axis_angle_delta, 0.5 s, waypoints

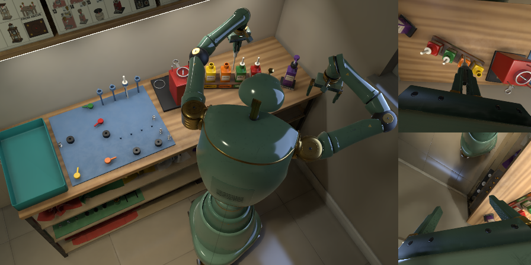R 397 -260 1186, 0 0 -100, 0 100 0, 110. L 606 198 1135, 0 0 -100, -60 80 0, 9. Base. Camera -797 -25 2451, 53 15 -83, 33 -94 4

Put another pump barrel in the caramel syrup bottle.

right position: 0.0 0.0 0.0; rotation: 0.60 0.80 -0.06 0.2
left position: 4.3 4.6 0.0; rotation: -0.09 0.22 -0.97 0.9; gripper: 0.0
base: 0.0 0.0 0.0
